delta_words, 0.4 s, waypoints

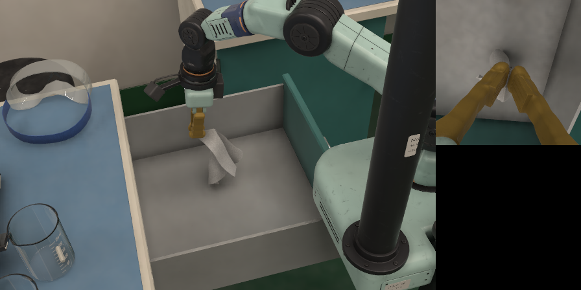R -94 729 774, -12 99 -1, -11 0 99, 2. Camera 889, -5 71 70, 100 7 0

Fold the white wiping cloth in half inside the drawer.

R up 7 near 8 ccw 3 tipright 1 close 2
